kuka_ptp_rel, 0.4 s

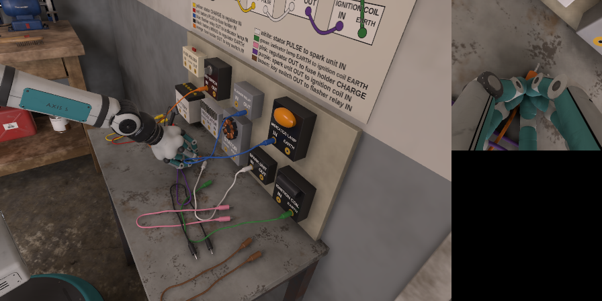R joints 17 4 115 6 17 100, 646 -170 18, 67 -17 -72, -45 -87 -21, 6, tips 0 -11 146, 8 -3 145, 7 9 145, -5 10 146, -10 -5 146. Torso joints 347. Base. Camera 216 -711 553, 59 55 -59, 71 -70 5

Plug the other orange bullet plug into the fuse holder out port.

PTP_REL {A1 -0.14, A2 -0.19, A3 -0.23, A4 -0.46, A5 0.41, A6 0.55}
GRIP(0.0)
